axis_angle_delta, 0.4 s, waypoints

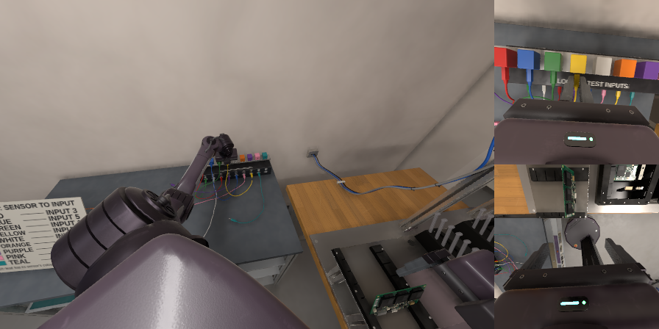R 323 -160 1248, 0 0 -100, -56 -83 0, 110. L 528 580 941, 23 28 -93, 78 -62 0, 11. Base. Head 42 45. Camera 112 53 1593, 52 47 -71, 67 -74 0

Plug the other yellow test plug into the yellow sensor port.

right position: 0.1 0.1 0.0; rotation: -0.20 0.55 0.81 0.7
left position: 0.5 0.7 0.0; rotation: 0.41 -0.89 0.20 0.4; gripper: 0.0
base: 0.0 0.0 0.0
